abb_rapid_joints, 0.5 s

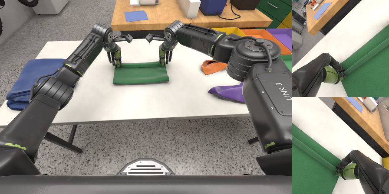R joints 89 13 -103 50 83 -58 37, 665 -95 35, -19 -2 -98, 98 9 -19, 0, tips 16 37 126, 22 51 126, 4 53 126, -13 47 122, -28 49 109. L joints 65 16 -47 59 38 -81 27, 654 156 35, -19 1 -98, -98 1 19, 1, tips 16 -35 126, 22 -51 126, 4 -51 125, -13 -47 122, -28 -49 109. Torso joints 349. Base. Head 0 55. Camera 96 0 507, 57 0 -82, 0 -100 0
T_ROB_R: MoveAbsJ [89.3,12.9,-103.0,49.8,82.6,-57.6,36.5], vmax, fine, tool0;
T_ROB_R: g_MoveTo 0.0;
T_ROB_R: Set_thumb [15.7,37.2,126.0];
T_ROB_R: Set_index [21.6,51.5,126.0];
T_ROB_R: Set_middle [4.4,52.7,125.5];
T_ROB_R: Set_ring [-12.7,47.2,121.5];
T_ROB_R: Set_little [-27.8,48.9,109.4];
T_ROB_L: MoveAbsJ [65.1,16.1,-47.1,58.9,38.2,-81.0,26.8], vmax, fine, tool0;
T_ROB_L: g_MoveTo 1.1;
T_ROB_L: Set_thumb [16.4,-35.1,125.8];
T_ROB_L: Set_index [22.5,-51.0,125.9];
T_ROB_L: Set_middle [4.3,-51.4,125.0];
T_ROB_L: Set_ring [-12.7,-47.4,122.1];
T_ROB_L: Set_little [-28.0,-49.2,109.2];
Set_torso [349.1];
Set_base [0.0,0.0,0.0];
Set_head [0.0,55.0];

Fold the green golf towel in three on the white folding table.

T_ROB_R: MoveAbsJ [89.8,15.2,-104.6,55.3,76.5,-52.6,43.5], vmax, fine, tool0;
T_ROB_R: g_MoveTo 17.1;
T_ROB_R: Set_thumb [14.6,26.0,124.3];
T_ROB_R: Set_index [20.5,68.2,125.2];
T_ROB_R: Set_middle [4.2,68.0,125.2];
T_ROB_R: Set_ring [-12.7,68.0,122.4];
T_ROB_R: Set_little [-27.9,66.7,109.4];
T_ROB_L: MoveAbsJ [62.9,17.9,-47.2,63.8,35.1,-77.3,29.4], vmax, fine, tool0;
T_ROB_L: g_MoveTo 18.6;
T_ROB_L: Set_thumb [14.9,-25.5,124.0];
T_ROB_L: Set_index [20.5,-69.6,125.1];
T_ROB_L: Set_middle [4.2,-68.8,124.9];
T_ROB_L: Set_ring [-12.8,-64.2,121.9];
T_ROB_L: Set_little [-27.9,-65.8,109.2];
Set_base [0.2,0.0,0.0];
